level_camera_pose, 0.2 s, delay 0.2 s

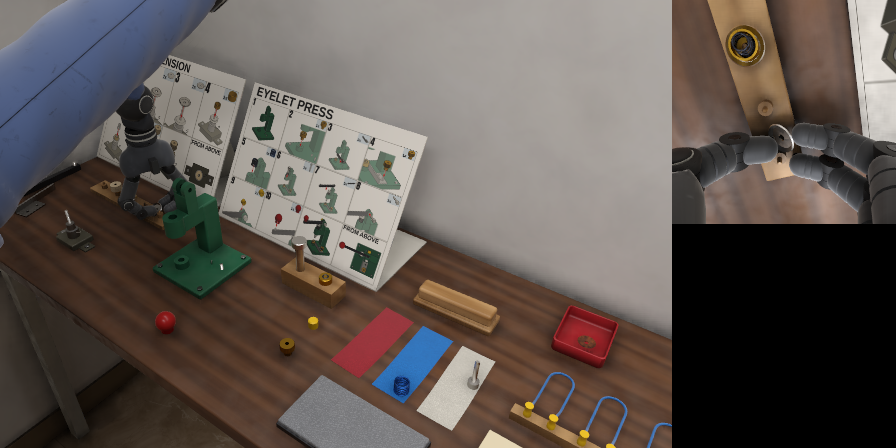R -392 745 1082, 2 100 1, 81 -2 58, 11, tips 0 -17 158, 15 16 160, -15 16 160. Base. Camera 763, 0 58 81, 100 0 0
R402686520502600501581498558011t500500500i500500500m500500500 B500500500

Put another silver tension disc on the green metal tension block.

R402686521502600501581498558009t500501500i500499500m500499500
